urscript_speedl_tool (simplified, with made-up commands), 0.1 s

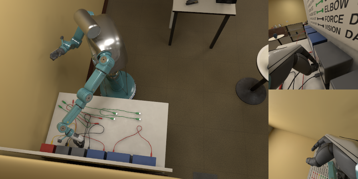R -620 1255 781, 44 -58 -69, -84 0 -54, 17, tips 15 24 125, 15 70 125, 7 43 74. L -483 1602 190, 0 86 -51, -100 3 4, 2, tips 11 -36 123, 16 -59 126, 7 -46 63. Base. Camera 1781, -4 92 38, 100 4 0

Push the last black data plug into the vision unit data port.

right: speedl(in_tool([0.000, 0.000, 0.000, 0.00, 0.00, 0.00]), a=5)
right: rq_move(210)
right: set_thumb([0.000, 0.000, 0.000])
right: set_index([0.000, 0.000, 0.000])
right: set_middle([0.000, 0.000, 0.000])
left: speedl(in_tool([0.011, 0.008, 0.007, -0.11, 0.03, 0.03]), a=5)
left: rq_move(255)
left: set_thumb([-0.059, 0.170, 0.060])
left: set_index([-0.040, -0.190, 0.080])
left: set_middle([0.000, 0.000, 0.000])
set_base([0.000, 0.000, 0.00])
